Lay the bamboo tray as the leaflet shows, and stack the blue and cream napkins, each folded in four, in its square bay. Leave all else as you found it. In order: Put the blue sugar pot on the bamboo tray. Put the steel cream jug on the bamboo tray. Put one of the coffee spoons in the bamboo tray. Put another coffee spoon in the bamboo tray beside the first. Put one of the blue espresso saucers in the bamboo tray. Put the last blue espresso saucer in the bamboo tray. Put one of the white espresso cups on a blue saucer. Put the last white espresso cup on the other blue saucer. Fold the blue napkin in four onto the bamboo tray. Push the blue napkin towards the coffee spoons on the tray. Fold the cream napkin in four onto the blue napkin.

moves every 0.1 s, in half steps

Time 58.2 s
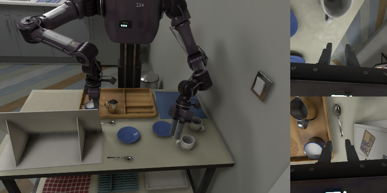C535 R452659448504600500512499401030e383577474 L543662407484586452540461417030e578619512

L519500472490510462500e468516495
L521502481497510461500e465516495
L519504492503512462500e463514496
L520502499510512464500e462512495
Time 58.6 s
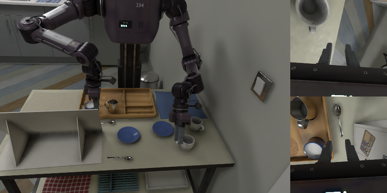C535 R452659448504600500512499401030e383577474 L547662402504587450519451415030e571623512

L519498505516508469500e458512490
L518490506520504476500e455510485
L513484510521504485500e451506481
L507482518525504493500e451502478
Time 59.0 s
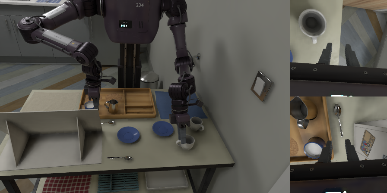C535 R452660448504600500512499401030e383577474 L551661403517591463507461408030e560625510

L497486525528504500500e451500478
L490490532529506505500e452498479
L480494536530508509500e458496480
L476496534527508511500e463496483
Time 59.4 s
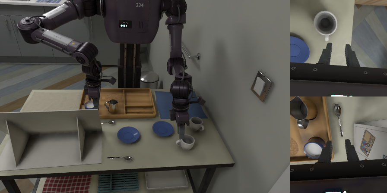C535 R452660448504600500512499401030e383577474 L549659409513598484503483401030e550626506

L474496531521510514500e467494485
L476496527518510513500e474494487
L479496522514506511500
L485496517509504508500
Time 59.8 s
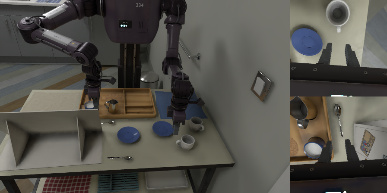C535 R452660448504600500512499401030e383577474 L544658415502600498497498400030e543625504

L493496511505504503500
L498498504
L500500503501500502500
hold
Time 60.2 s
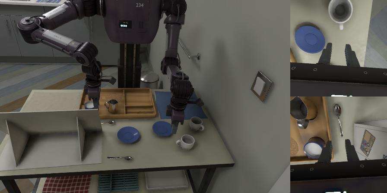C535 R452660448504600500512499401030e383577474 L542658416500600501496501400030e542625504

hold
R508510501501496502500e513496487
R516524500500492503500e524494478
R522532498498492504500e533494474
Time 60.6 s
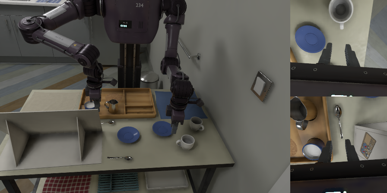C535 R453661448503600500514500401030e386576472 L542658416500600501496501400030e542625504

R523540497498490504500e537496473
R522546498500492503500e537500475
R516550500500494503500e532502479
R508550501e524512488
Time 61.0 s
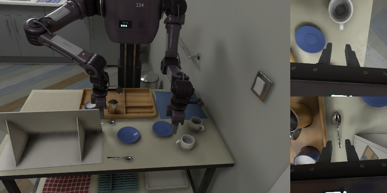C535 R458673447500600500521500402030e393576467 L542658416500600501496501400030e542625504

R504548502e517520496
R501540504
R500528503
R500514503
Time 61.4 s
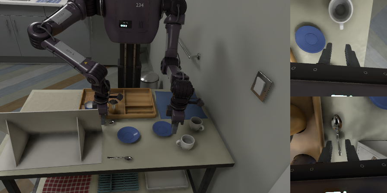C535 R458682447500600500521500402030e395580466 L542658416500600501496501400030e542625504

hold
hold
hold
R500502503
R500506503
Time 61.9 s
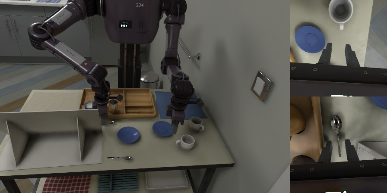C535 R458683447500600500521500402030e395580467 L542658416500600501496501400030e542625504

R500508503
R501508502
R501506502
R500504500
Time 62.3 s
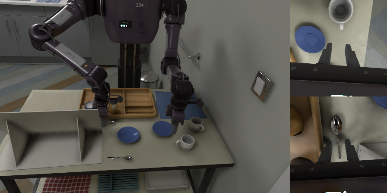C535 R458685447500600500521500402030e396581467 L542658416500600501496501400030e542625504

R500504500
R501504502
R501504504
R500502503
